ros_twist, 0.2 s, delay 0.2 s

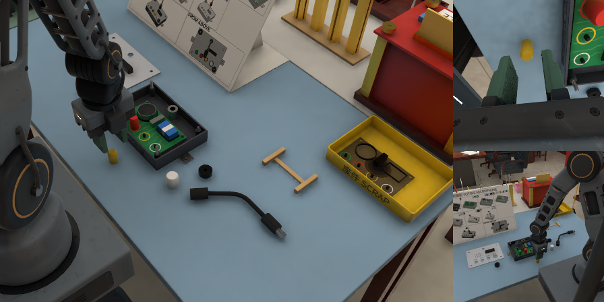R 290 145 65, 1 0 -100, 100 1 1, 32. Base. Camera 10 -482 787, 45 48 -75, 76 -65 4

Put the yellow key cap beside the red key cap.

twist: {linear: {x: 0.000, y: 0.000, z: 0.000}, angular: {x: 0.00, y: 0.00, z: 0.00}}
gripper: {position: 0.032}
cmd_vel: {linear: {x: 0.000, y: 0.000}, angular: {z: 0.00}}
